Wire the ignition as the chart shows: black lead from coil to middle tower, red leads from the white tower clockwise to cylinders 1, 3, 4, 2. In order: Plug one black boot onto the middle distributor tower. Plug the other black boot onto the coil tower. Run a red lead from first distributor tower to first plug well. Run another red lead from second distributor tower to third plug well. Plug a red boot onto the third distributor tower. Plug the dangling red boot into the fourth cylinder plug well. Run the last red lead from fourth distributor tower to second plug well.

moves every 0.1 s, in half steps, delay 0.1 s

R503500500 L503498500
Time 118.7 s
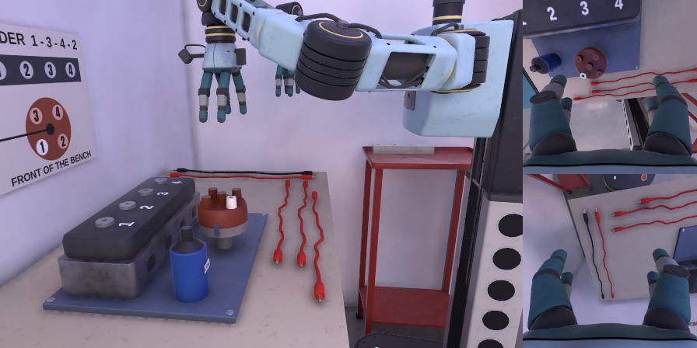C516 R523514539500600500473500404112t519434631i519566631m481566631r481434631e577492582 L482519437500600500527500596112t519566631i519434631m481434631r481566631e528495385

hold
hold
hold
R503498500
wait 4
R503500503t500501500i500499500m500499500r500501500
R504506510t500511500i500489500m500489500r500511500e511496508
R507516521t500506502i500491503m500491503r500509503e523490517
R513524535t500502500i500497500m500497500r500503500e534488525
R517532545t500510499i500491499m500491499r500509499e543488531
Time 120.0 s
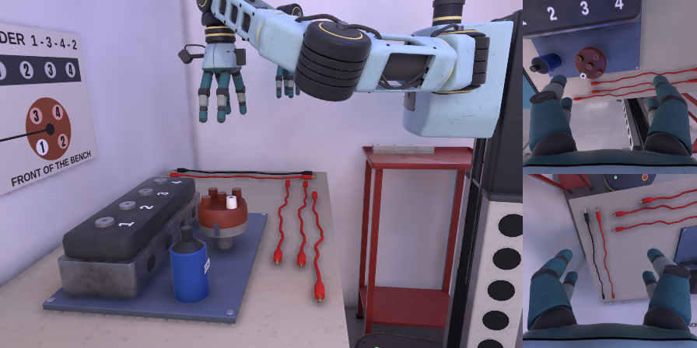C516 R523516540500600500473500404101t519441632i519558633m481558633r481442633e578491583 L482519437500600500527500596112t519566631i519434631m481434631r481566631e528496385

R522538555t500509498i500493498m500493498r500507498e553488535
R520542559t500509499i500492499m500492499r500508499 L503500500
R519540558t500511499i500490499m500490499r500510499
R516538549t500513500i500489500m500489500r500511500
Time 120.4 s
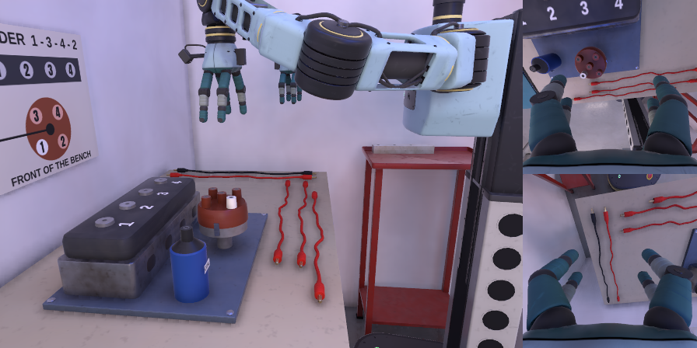C516 R526522550500600500473500404079t519453631i519548631m481548631r481452631e588490590 L482519438500600500527500596112t519566631i519434631m481434631r481566631e528495385

R512530539t500513500i500489500m500489500r500511500
R510522530t500513500i500488500m500488500r500512500
R507512518t500512500i500488500m500488500r500512500
Rt500505500i500488500m500488500r500512500
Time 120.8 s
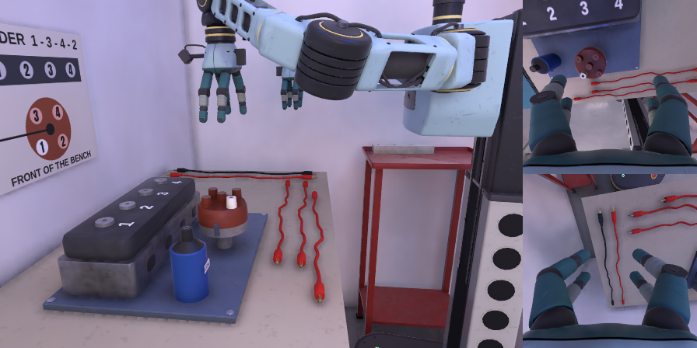C516 R528526555500600500473500404052t519468631i519536631m481536631r481464631e591492592 L482519438500600500527500596112t519566631i519434631m481434631r481566631e528495385

Rt500504500i500495500m500495500r500505500
Ri500495500m500495500r500505500
R503500500t500506499i500491498m500491498r500509498
Rt500512496i500480494m500480494r500520494
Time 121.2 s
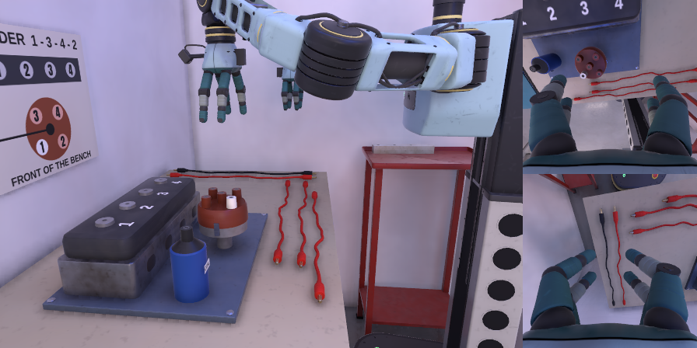C516 R528527556500600500473500404038t519474631i519528631m481528631r481472631e592492592 L482519438500600500527500596112t519566631i519434631m481434631r481566631e528495385

Rt500503500i500495499m500495499r500505499
R503500500500496500500t500496502i500505502m500505502r500495502
R503504500500490500500t500493502
R503508500500480500500
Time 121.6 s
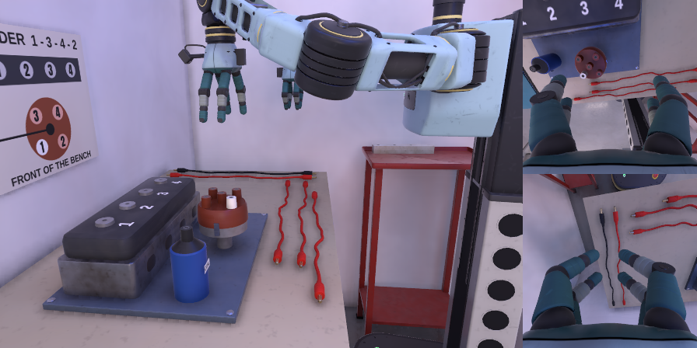C516 R528527556500600500474500403028t519477631i519521630m481521630r481479630e592492592 L482519438500600500527500596112t519566631i519434631m481434631r481566631e528495385

R504512499500468500500i500503500m500503500r500497500
R504516499500458500500
R506520500500452500500e506502503
R507524501500448500500
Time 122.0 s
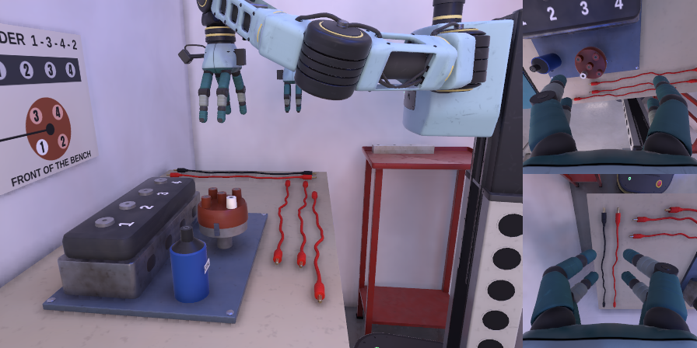C516 R528529556500600500490500400035t519475631i519525631m481525631r481475631e593493592 L482519438500600500527500596112t519566631i519434631m481434631r481566631e528495385

R507526501500446500500
R508526500500446500500
R507526501500446500500
R506524500500446500500
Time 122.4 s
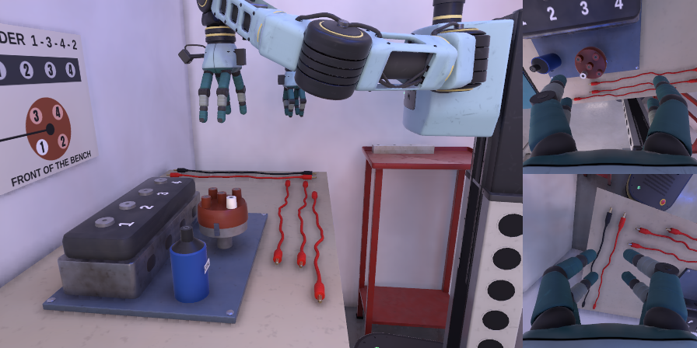C516 R529534556501600500522500402035t519475631i519526631m481526631r481474631e594494593 L482519438500600500527500596112t519566631i519434631m481434631r481566631e528495385

R506524500500446500500
R506524500500446500500
R508524500500444500500
R507526501499444501500
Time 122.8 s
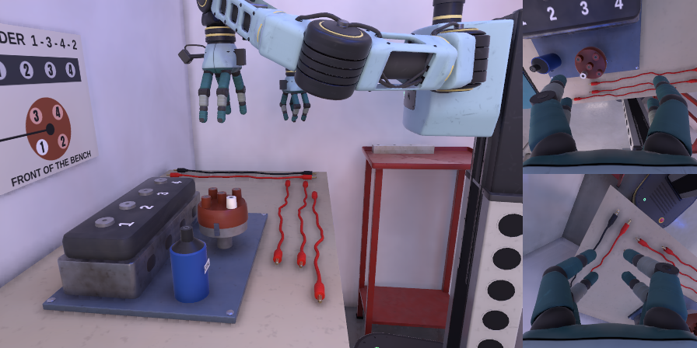C516 R530537556501600500546500411035t519475631i519526631m481526631r481474631e595495593 L482519438500600500527500596112t519566631i519434631m481434631r481566631e528495385

R507526501499446501500
R506526503500446500500
R507526501501446501500
R507524501501446501500
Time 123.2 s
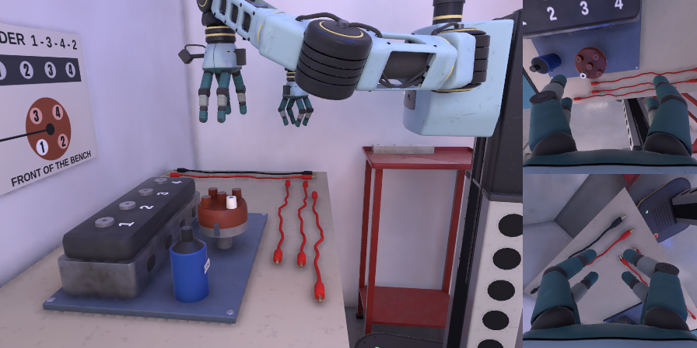C516 R530541556500600500570500429035t519475631i519526631m481526631r481474631e596497594 L482519438500600500527500596112t519566631i519434631m481434631r481566631e528495385

R507524499500446500500
R506524500500446500500
R506524500500446500500
R506524500500446500500
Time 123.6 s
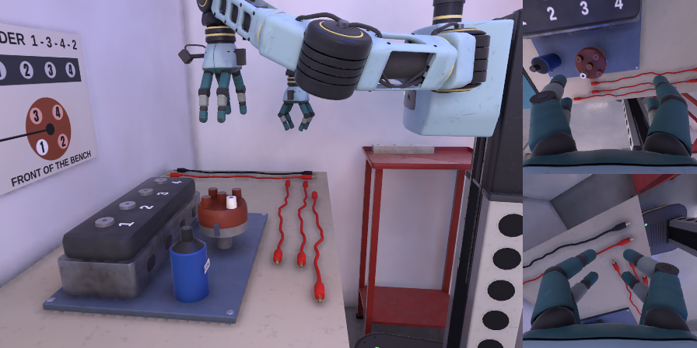C516 R531545556500600500588500452035t519475631i519526631m481526631r481474631e597498594 L482519438500600500527500596112t519566631i519434631m481434631r481566631e528495385

R506526500500446500500
R506524500500446500500
R506524500500444500500
R507524501500444500500
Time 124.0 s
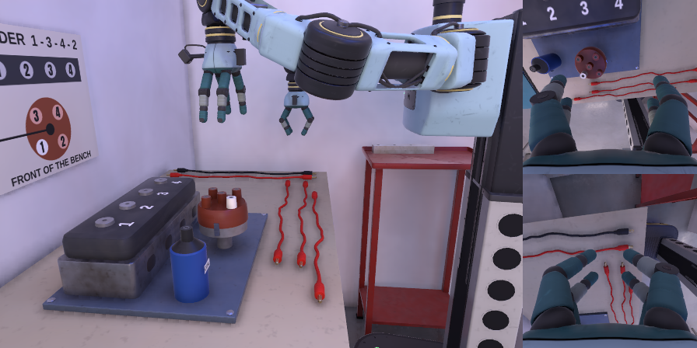C516 R532550557500600500599500483035t519475631i519526631m481526631r481474631e598500594 L482519438500600500527500596112t519566631i519434631m481434631r481566631e528495385

R507526501499446501500e504502501
R507526501499446501500
R507526501500446503500
R507526501501446501500
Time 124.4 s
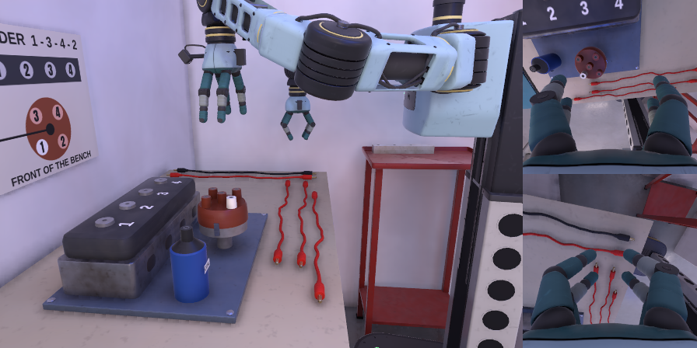C516 R532554557500600500599500512035t519475631i519526631m481526631r481474631e599501595 L482519438500600500527500596112t519566631i519434631m481434631r481566631e528495385

R507526501500446500500
R507524501500446500500
R507524501500446500500
R508522500500446500500
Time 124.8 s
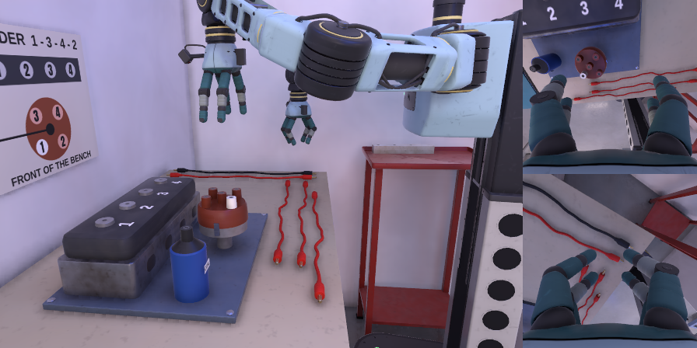C516 R533557557500600500593500537035t519475631i519526631m481526631r481474631e600502595 L482519438500600500527500596112t519566631i519434631m481434631r481566631e528495385

R508524500500446500500
R507524499500446500500
R506524500500444500500
R506524500500446500500
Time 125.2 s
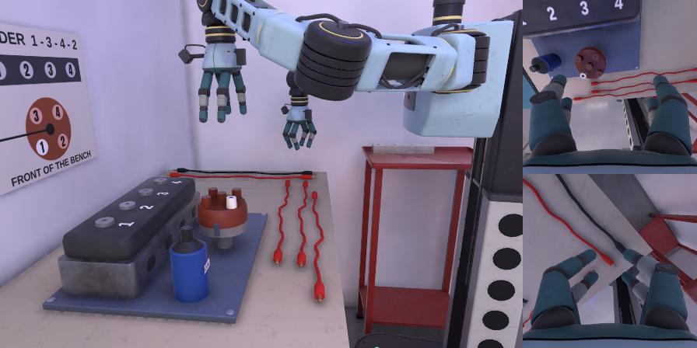C516 R534562557500600500576500565035t519475631i519526631m481526631r481474631e600503595 L482519438500600500527500596112t519566631i519434631m481434631r481566631e528495385

R506524500500446500500
R507526501500446500500
R507526501499446501500
R507526501499446501500
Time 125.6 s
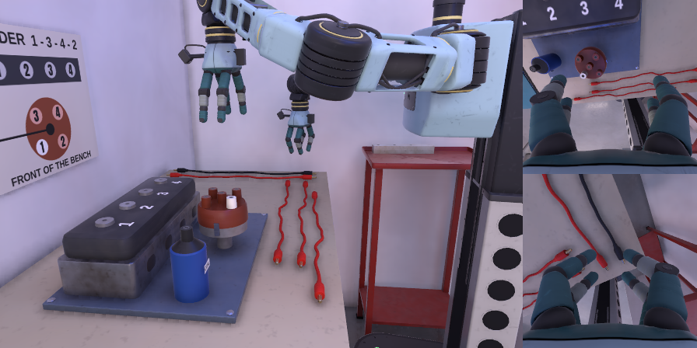C516 R534565557500600500557500582035t519475631i519526631m481526631r481474631e601504595 L482519438500600500527500596112t519566631i519434631m481434631r481566631e528495385

R507524501500446503500
R506524500501448501500e500500500
R506520500501454501500
R503516500500464500500
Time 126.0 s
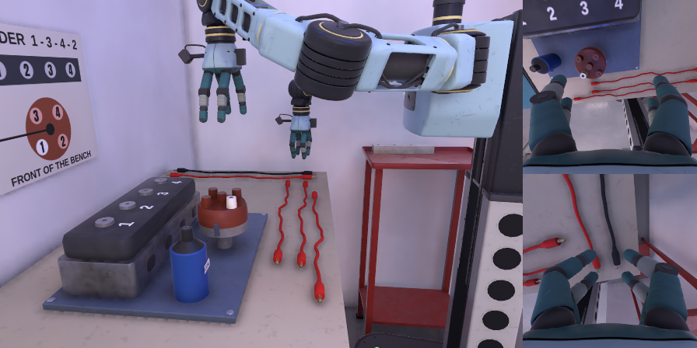C516 R535570558500600500528500596035t519475631i519526631m481526631r481474631e601505595 L482519438500600500527500596112t519566631i519434631m481434631r481566631e528495385

R503510500500474500500
R503506500
hold
hold
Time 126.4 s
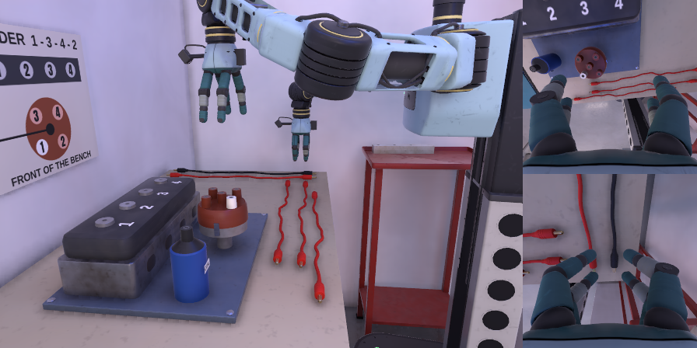C516 R535571558500600500518500598035t519475631i519526631m481526631r481474631e601505595 L482519438500600500527500596112t519566631i519434631m481434631r481566631e528495385

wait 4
R504498499
hold
hold
hold
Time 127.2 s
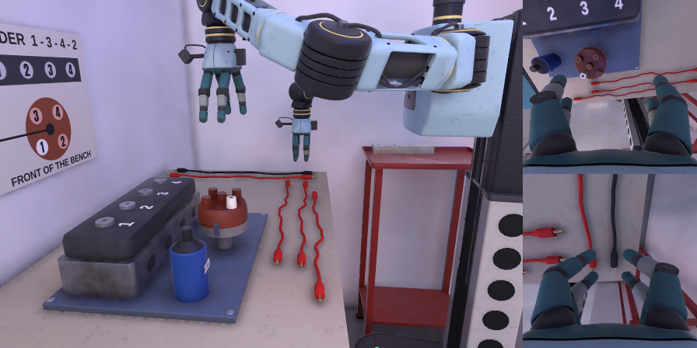C516 R535571558500600500517500598035t519475631i519526631m481526631r481474631e602505595 L482519438500600500527500596112t519566631i519434631m481434631r481566631e528495385

R501498499
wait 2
R501504501t500504500i500495500m500495500r500505500
R504512504
R506526508t500504500
R507538510t500506499i500491498m500491498r500509498
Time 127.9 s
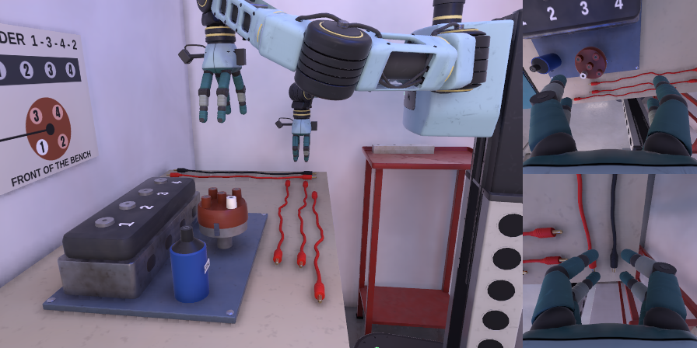C516 R536572558500600500517500598028t519478631i519522631m481522631r481478631e602505595 L482519438500600500527500596112t519566631i519434631m481434631r481566631e528495385

R506548511t500501500i500499500m500499500r500501500
R504554510t500507498i500489497m500489497r500511497
R504556507500500500500t500499501i500503501m500503501r500497501
R503554503t500498501
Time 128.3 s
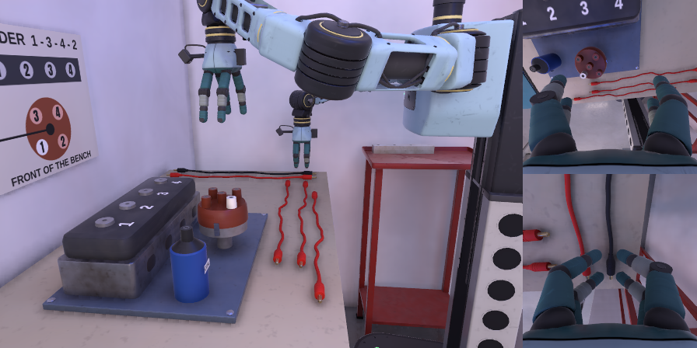C516 R536579560500600500517500598016t519483630i519515630m481515630r481485630e602507595 L482519438500600500527500596112t519566631i519434631m481434631r481566631e528495385

R503544500
R503532500
Ri500501500r500499500
hold
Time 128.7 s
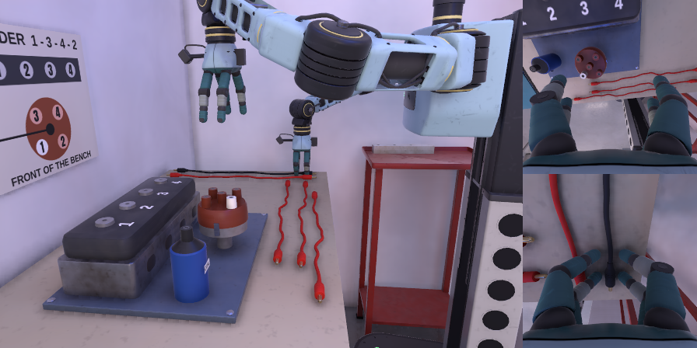C516 R536586560500600500517500598024t519480631i519520631m481520631r481480631e601509594 L482519438500600500527500596112t519566631i519434631m481434631r481566631e528495385

hold
hold
Rt500505500i500496500m500495500r500504500
hold
Ri500496500r500504500
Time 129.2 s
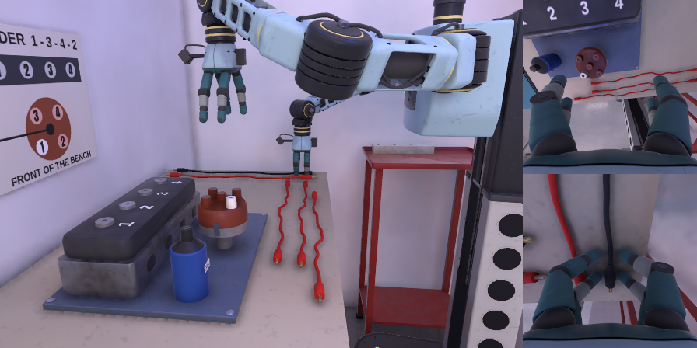C516 R536586560500600500517500599023t519481631i519520631m481520631r481481631e601510594 L482519437500600500527500596112t519566631i519434631m481434631r481566631e528495385

Rt500505500i500496500m500495500r500504500
Rt500505500i500496500r500504500
Rt500505500i500496500m500495500r500504500
Rt500505500i500496500m500501500r500499500
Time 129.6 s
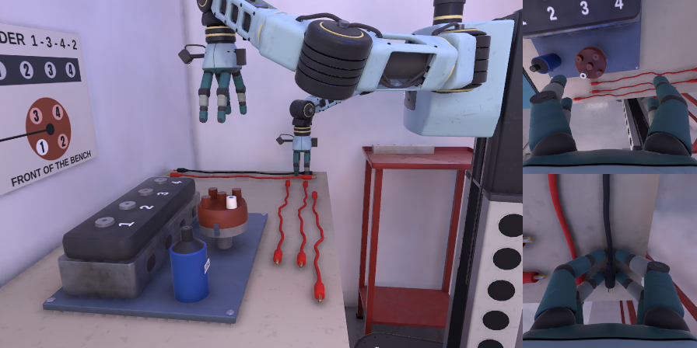C516 R536586560500600500517500599011t519487631i519515631m481516631r481485631e601510594 L482519437500600500527500596112t519566631i519434631m481434631r481566631e528495385

Rt500505500i500496500m500501500
Rt500505500i500496500
Rt500505500i500495500
Rt500506500i500494500
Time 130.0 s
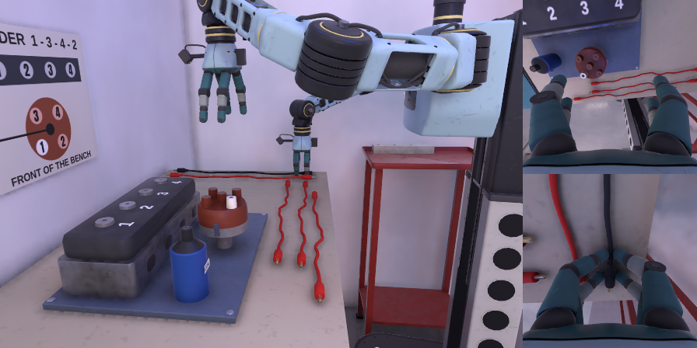C516 R536586560500600500517500599004t519492632i519512632m481516631r481484631e601509594 L482519437500600500527500596112t519566631i519434631m481434631r481566631e528495385

Rt500507497i500490496m500491497r500509497
Rt500517490i500475486m500475489r500524489
Rt500526483i500463474m500464478r500535479
Rt500528482i500461472m500463476r500536476
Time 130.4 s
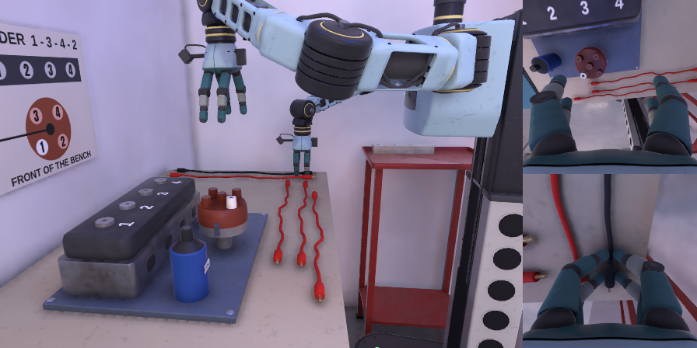C516 R536586560499600500517500599004t519492632i519512632m481514631r481486630e601509594 L482519437500600500527500596112t519566631i519434631m481434631r481566631e528495385

Rr500536477
Ri500462473
hold
hold
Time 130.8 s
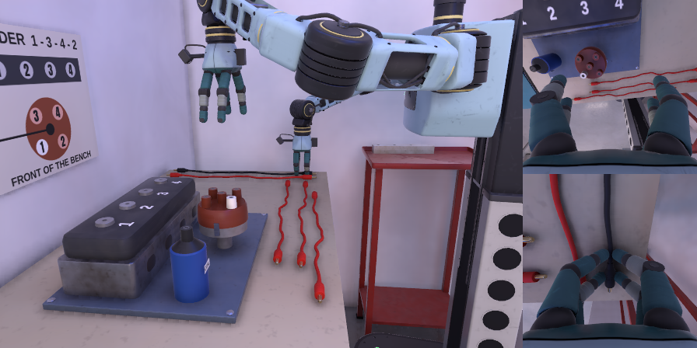C516 R536586560500600500517500599003t519492632i519511631m481513631r481487630e601510594 L482519437500600500527500596112t519566631i519434631m481434631r481566631e528495385

hold
hold
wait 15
R501500501
R501494501
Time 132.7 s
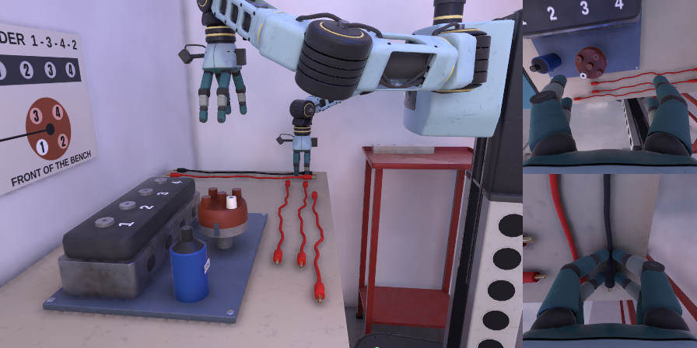C516 R536586560500600500517500599003t519492632i519511631m481513631r481487630e601510594 L482519437500600500527500596112t519566631i519434631m481434631r481566631e528495385

R501484501
R503470503
R503452500
R501436499
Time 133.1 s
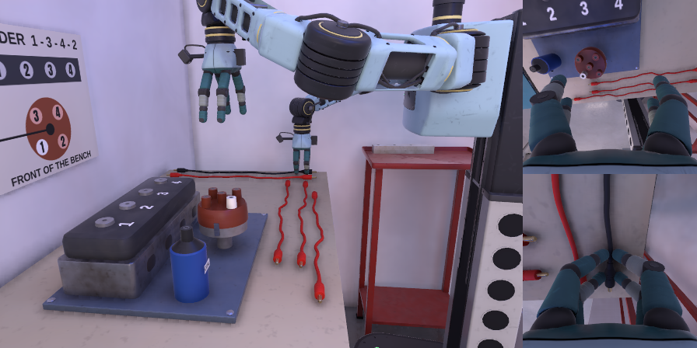C516 R536584560500600500517500598003t519492632i519511631m481513631r481487630e602509594 L482519438500600500527500596112t519566631i519434631m481434631r481566631e528495385

R497424494497496506500
R489416492496494513500
R481418485493490524500
R474424480492486534500
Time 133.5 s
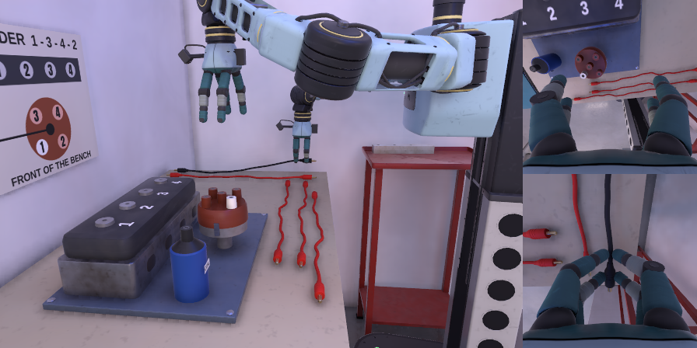C516 R535571559494600498515503599003t519492632i519511631m481513631r481487630e605505596 L482519438500600500527500596112t519566631i519434631m481434631r481566631e528495385

R471434475491484538500
R470442471491482541500
R469450469489482543500
R470456468488482544500
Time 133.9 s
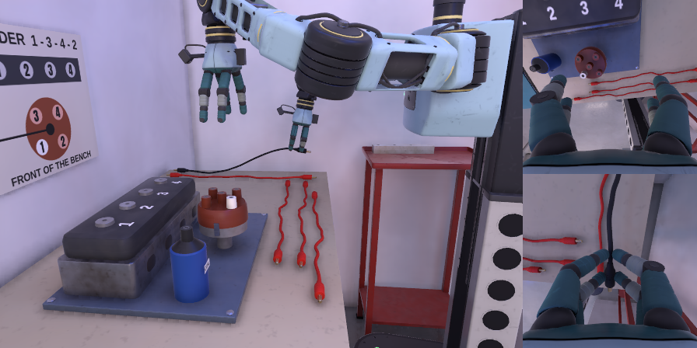C516 R529561555474596492505509599003t519492632i519511631m481513631r481487630e610503597 L482519438500600500527500596112t519566631i519434631m481434631r481566631e528495385

R471460466488482544500
R473464465488482544500
R477466463488482544500
R477464461489482545500
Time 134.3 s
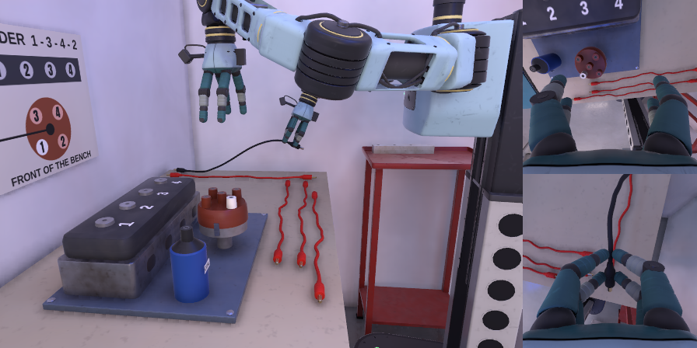C516 R525556550456589484494514599003t519492632i519511631m481513631r481487630e614502598 L482519438500600500527500596112t519566631i519434631m481434631r481566631e528495385

R480462458489482545500
R484462454488482544500
R485462446488482544500
R485460441488482544500
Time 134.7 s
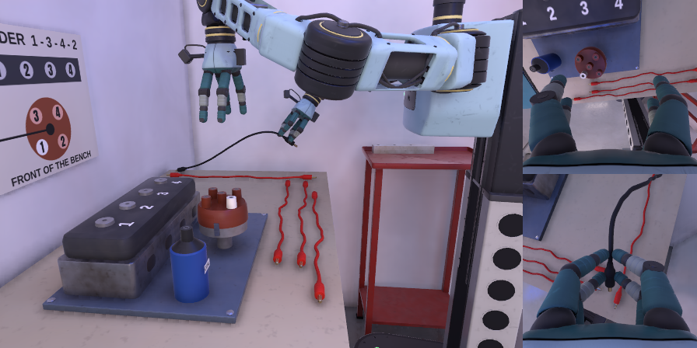C516 R520549543437573473479517596003t519492632i519511631m481513631r481487630e619502598 L482519438500600500527500596112t519566631i519434631m481434631r481566631e528495385

R487460434488482544500
R486460428489482545500
R485462421488482544500
R484462417489482545500e473522496
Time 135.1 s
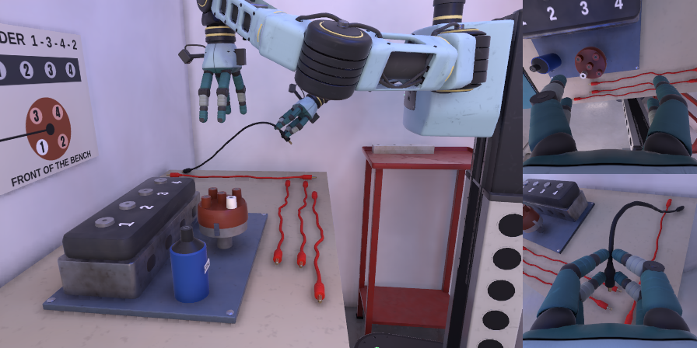C516 R517543532425555464467516593003t519492632i519511631m481513631r481487630e619504598 L482519438500600500527500596112t519566631i519434631m481434631r481566631e528495385

R483464411488480544500
R485466407488480544500
R486470403489480543500e462586479
R483472403489482543500e471628461
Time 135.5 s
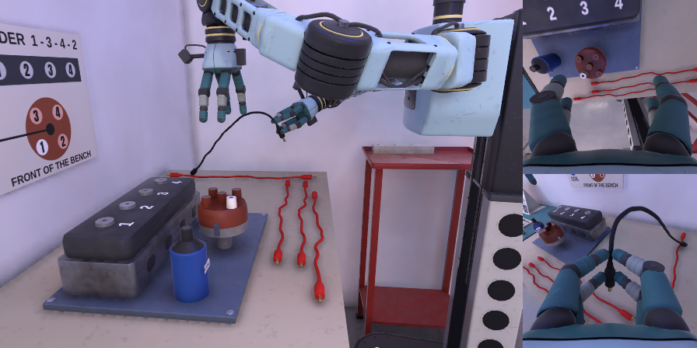C516 R515538520419537454456513589003t519492632i519511631m481513631r481487630e615507597 L482519438500600500527500596112t519566631i519434631m481434631r481566631e528495385

R483474405491484541500
R483474411489486540500
R485478421489488537500
R488480429490490533500
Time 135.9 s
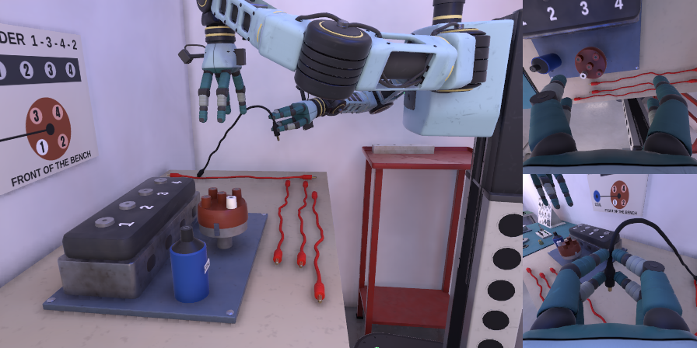C516 R512534504419518445445507583003t519492632i519511631m481513630r481487630e611527591 L482519438500600500527500596112t519566631i519434631m481434631r481566631e528495385

R489486442492492528500
R492488451495494523500e496574438
R497492463495494517500
R498492473497496511500e498536465
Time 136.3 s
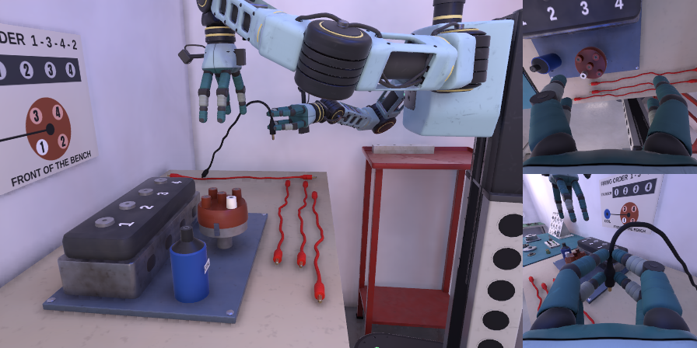C516 R510531495420504440440502580003t519492632i519511631m481512630r481487630e610543579 L482519437500600500527500596112t519566631i519434631m481434631r481566631e528495385

hold
hold
R503498497500500503500
hold
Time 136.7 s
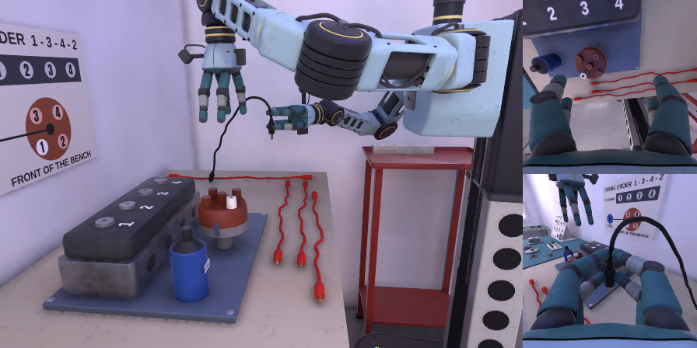C516 R510530492421500439439500579003t519492632i519511631m481512630r481487630e610547575 L482519437500600500527500596112t519566631i519434631m481434631r481566631e528495385

hold
hold
hold
hold
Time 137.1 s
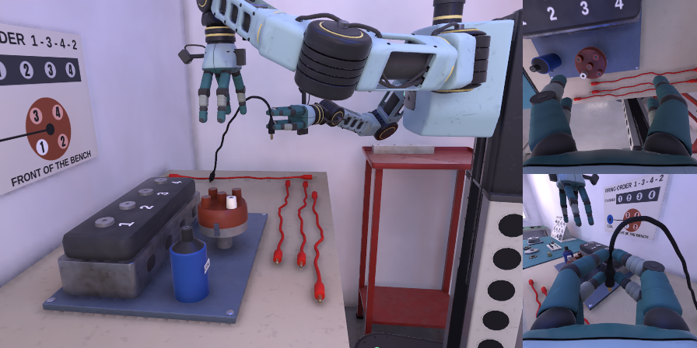C516 R510530492421500439439500579003t519492632i519511631m481512630r481487630e610548575 L482519437500600500527500596112t519566631i519434631m481434631r481566631e528495385

B500502500
B500503500
B501504500
B501504500
